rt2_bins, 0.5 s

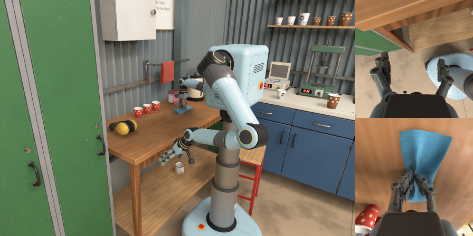R 586 -365 811, 1 0 -100, -100 -2 -1, 3. L 207 291 777, 56 2 -83, -22 -96 -18, 104. Camera -463 1165 1449, 54 -76 -36, -81 -59 2

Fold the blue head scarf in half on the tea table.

0 127 128 130 128 128 128 249 128 128 128 128 128 128 0
